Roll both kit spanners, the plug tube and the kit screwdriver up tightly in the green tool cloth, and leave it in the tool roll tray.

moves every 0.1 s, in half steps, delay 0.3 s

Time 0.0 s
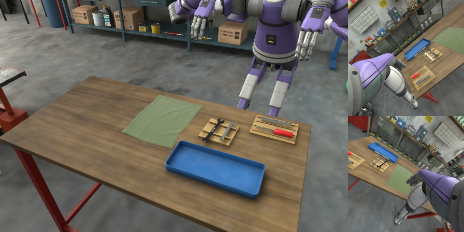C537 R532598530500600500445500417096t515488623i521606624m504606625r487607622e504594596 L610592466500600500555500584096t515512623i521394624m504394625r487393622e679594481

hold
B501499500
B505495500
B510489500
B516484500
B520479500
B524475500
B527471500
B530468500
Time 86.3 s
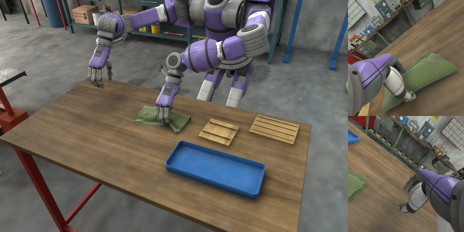C537 R425628488500600500460500408046t515516624i521577625m504577625r487578621e434601582 L486658463501600500545500589052t516496624i521428625m504429626r487431622e566584469

Lt499496500i500507499r501507499
Li500505499r501503499
Lt499490500m500504499r500504499
Lt499485500i500508498m500505499r500504499
Lt499480499i500511497m500506498
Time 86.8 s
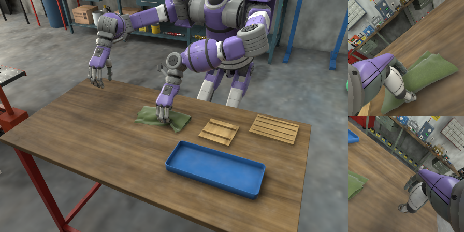C537 R425628488500600500460500408046t515516624i521577625m504577625r487578621e434601582 L486658463501600500545500589052t516499624i521431626m504432626r487434623e566584469

Lt499481500
Lt500486499i500508498m500507499r500503499
Lt501489499i499509499m500506500
Lt501488499m500506500
Lt501486498i499510498m500507499
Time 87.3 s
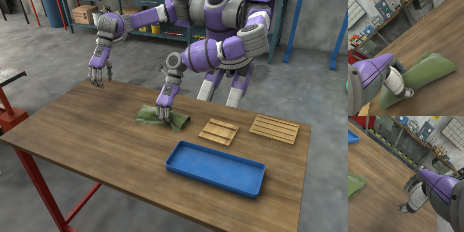C537 R425628488500600500460500408046t515516624i521577625m504577625r487578621e434601582 L486658463501600500545500589032t515485624i521438624m504438624r487438622e566584469

Lt501485498i500511498m500508499
Lt501484498i500511497m500508498
Lt501483498i500511497m500508498
Li499512496m501508497
R500500500 Lt500482497
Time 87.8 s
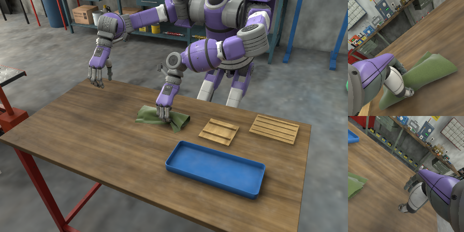C537 R425628488500600500460500408046t515516624i521577625m504577625r487578621e434601582 L486658463501600500545500589028t516485624i521441626m504442626r487440621e566584469

Li499513496m501508497
Lm500508497
hold
Lt500481497m500508497
L500496500
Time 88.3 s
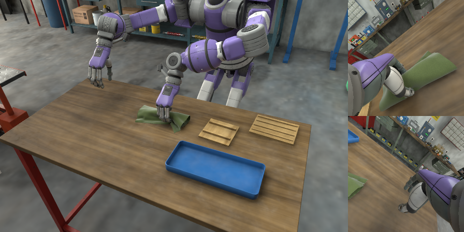C537 R425628488500600500460500408046t515516624i521577625m504577625r487578621e434601582 L486658463501600500545500589028t516486625i521442626m504443626r487440621e566584469

L500490500
L499484502
L499482502
L500480500
L500474500
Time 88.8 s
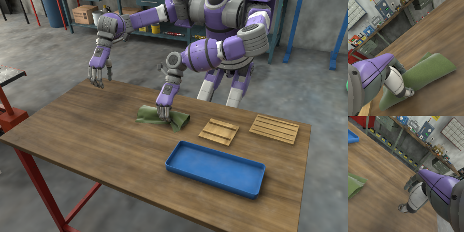C537 R425628488500600501460500408046t515516624i521577625m504577625r487578621e434601582 L486656463501600500545500589028t516486625i521442626m504443627r487440621e567583469

L500468500
L500464500
L502464501
L500464500m501508497e501476503
L500468500
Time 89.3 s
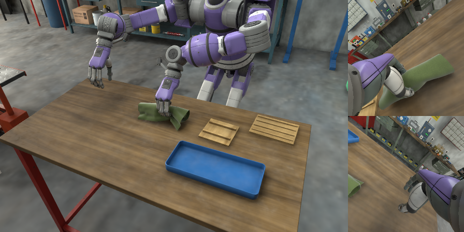C537 R425628488500600500460500408046t515516624i521577625m504577625r487578621e434601582 L486649463501600500545500589028t516486625i521442626m504443627r487440621e568579469

hold
L500496500t501480497
hold
Lm500509496
hold
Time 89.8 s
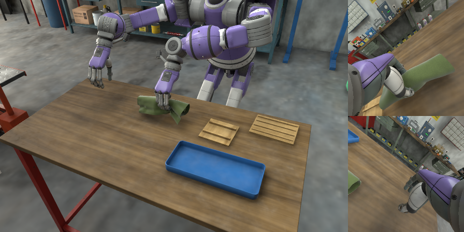C537 R425628488500600501460500408046t515516624i521577625m504577625r487578621e434601582 L486643463501600500545500589028t516486625i521442626m504443627r487440621e569576469

hold
Lt500480497
hold
hold
hold
Li499513496
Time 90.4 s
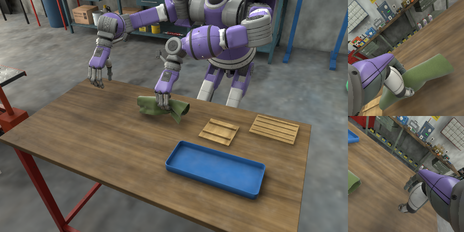C537 R425628488500600501460500408046t515516624i521577625m504577625r487578621e434601582 L486643463501600500545500589028t516486625i521442626m504443627r487440621e569576469

hold
hold
hold
Li500514495
hold
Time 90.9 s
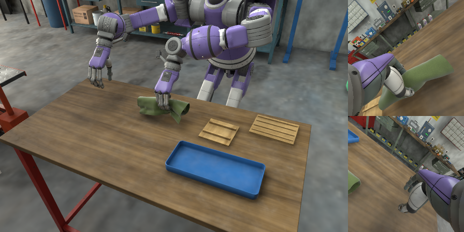C537 R425628488500600500460500408046t515516624i521577625m504577625r487578621e434601582 L486643463501600500545500589028t516486625i520442627m504444627r487440621e569576469

hold
hold
hold
hold
hold
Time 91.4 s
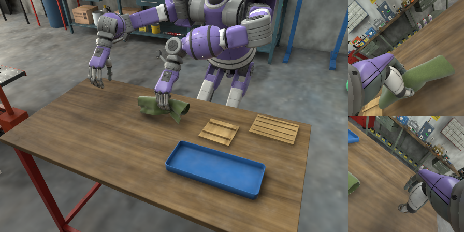C537 R425628488500600500460500408046t515516624i521577625m504577625r487578621e434601582 L486643463501600500545500589028t516486625i522442627m504444627r487440621e569576469

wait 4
L514492483
L527484465
L537482455
Re498500499 L539484451e548492493
L544486447e549492494
L550486442e555492495
L550490437502498501500
